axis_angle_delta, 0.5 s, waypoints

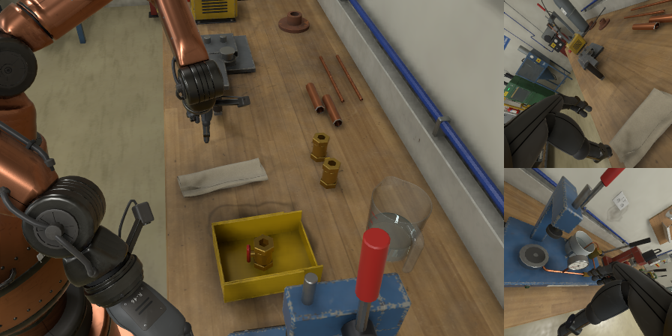R 613 2 277, 0 0 -100, 100 0 0, 81, tips 13 -10 103, 18 89 104, 3 90 105, -11 90 102. L 275 445 181, 0 0 -100, 79 -62 0, 60, tips 12 -3 105, 20 -75 105, 5 -75 105, -8 -34 55. Camera 844 -148 827, -43 59 -69, 80 59 1

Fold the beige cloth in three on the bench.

right position: 0.0 0.0 0.0
left position: 0.1 0.4 0.7; rotation: 0.45 0.88 0.13 0.1; thumb: 0.0 0.0 0.0; index: 0.0 0.0 0.0; middle: 0.0 0.0 0.0; ring: 0.0 0.0 -0.1
